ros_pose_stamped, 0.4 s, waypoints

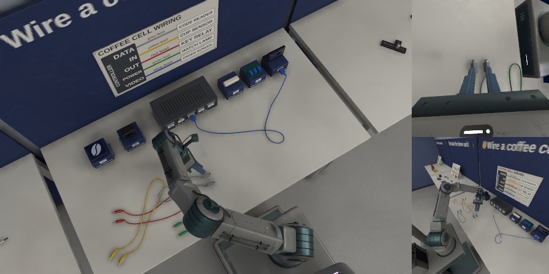R 478 146 74, -49 -39 -78, -86 5 51, 20. Base. Camera 120 313 1441, 32 -17 -93, -49 -87 -1
pose: {position: {x: 0.4778, y: 0.1458, z: 0.0743}, orientation: {x: 0.688, y: -0.645, z: -0.046, w: 0.329}}
gripper: {position: 0.0199}
base: {forward: 0.0000, left: 0.0000, turn_left: 0.000}

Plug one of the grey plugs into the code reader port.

pose: {position: {x: 0.4747, y: 0.1377, z: 0.0250}, orientation: {x: 0.689, y: -0.642, z: -0.040, w: 0.332}}
